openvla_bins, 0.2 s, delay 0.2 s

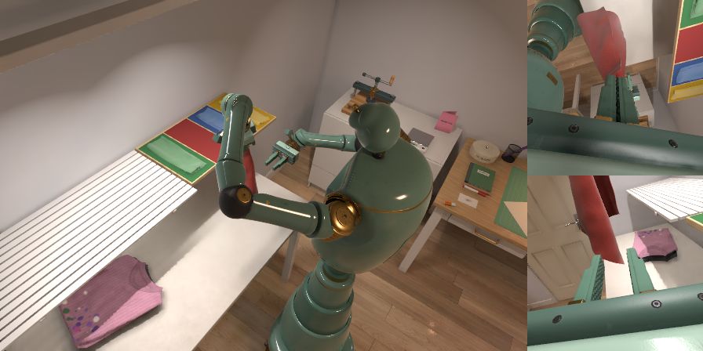R 33 -44 1565, -65 57 -50, -76 -50 42, 30. L -66 -94 1261, 5 50 87, -44 -77 47, 2. Base. Camera 2302, 8 -71 -70

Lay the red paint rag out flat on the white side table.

111 132 117 129 117 118 70 128 128 128 128 128 128 1 128 128 128
